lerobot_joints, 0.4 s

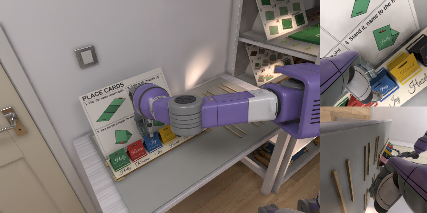R joints 94 49 -99 118 49 -10 -59, 462 18 872, 75 44 -50, -52 85 -4, 0, tips 22 44 80, 17 46 124, 6 44 74, -10 40 66. L joints 105 96 -91 75 95 -67 -1, 325 623 885, -43 -16 -89, -83 -31 46, 36, tips 15 -22 124, 21 -72 125, 4 -72 126, -12 -73 122. Torso joints 409. Base. Camera -381 595 1531, 81 -4 -58, -11 -99 -9
{"right_j1.pos": 94.2, "right_j2.pos": 48.6, "right_j3.pos": -98.9, "right_j4.pos": 117.8, "right_j5.pos": 49.4, "right_j6.pos": -9.9, "right_j7.pos": -58.9, "right_grip.pos": 0, "right_thumb_x.pos": 21.5, "right_thumb_y.pos": 44.0, "right_thumb_z.pos": 80.5, "right_index_x.pos": 17.4, "right_index_y.pos": 46.5, "right_index_z.pos": 124.1, "right_middle_x.pos": 5.9, "right_middle_y.pos": 43.8, "right_middle_z.pos": 74.4, "right_ring_x.pos": -9.7, "right_ring_y.pos": 39.8, "right_ring_z.pos": 66.4, "left_j1.pos": 104.6, "left_j2.pos": 96.0, "left_j3.pos": -91.2, "left_j4.pos": 75.1, "left_j5.pos": 95.2, "left_j6.pos": -66.7, "left_j7.pos": -1.4, "left_grip.pos": 37, "left_thumb_x.pos": 14.8, "left_thumb_y.pos": -21.6, "left_thumb_z.pos": 124.3, "left_index_x.pos": 20.8, "left_index_y.pos": -72.0, "left_index_z.pos": 125.4, "left_middle_x.pos": 3.8, "left_middle_y.pos": -72.4, "left_middle_z.pos": 125.6, "left_ring_x.pos": -12.2, "left_ring_y.pos": -72.7, "left_ring_z.pos": 121.7, "t1.pos": 409.3, "forward.pos": 0.0, "left.pos": 0.0, "turn_left.pos": 0.0}

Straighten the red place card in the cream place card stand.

{"right_j1.pos": 94.8, "right_j2.pos": 49.1, "right_j3.pos": -98.3, "right_j4.pos": 119.1, "right_j5.pos": 49.7, "right_j6.pos": -11.1, "right_j7.pos": -58.3, "right_grip.pos": 0, "right_thumb_x.pos": 21.5, "right_thumb_y.pos": 44.1, "right_thumb_z.pos": 80.6, "right_index_x.pos": 17.0, "right_index_y.pos": 48.2, "right_index_z.pos": 124.7, "right_middle_x.pos": 5.9, "right_middle_y.pos": 43.7, "right_middle_z.pos": 75.0, "right_ring_x.pos": -9.7, "right_ring_y.pos": 39.8, "right_ring_z.pos": 66.4, "left_j1.pos": 106.6, "left_j2.pos": 96.6, "left_j3.pos": -85.9, "left_j4.pos": 75.9, "left_j5.pos": 93.0, "left_j6.pos": -73.6, "left_j7.pos": -0.8, "left_grip.pos": 44, "left_thumb_x.pos": 14.8, "left_thumb_y.pos": -18.2, "left_thumb_z.pos": 124.3, "left_index_x.pos": 20.8, "left_index_y.pos": -75.5, "left_index_z.pos": 125.4, "left_middle_x.pos": 3.8, "left_middle_y.pos": -75.4, "left_middle_z.pos": 125.6, "left_ring_x.pos": -12.2, "left_ring_y.pos": -75.7, "left_ring_z.pos": 121.7, "t1.pos": 409.3, "forward.pos": 0.0, "left.pos": 0.0, "turn_left.pos": 0.0}
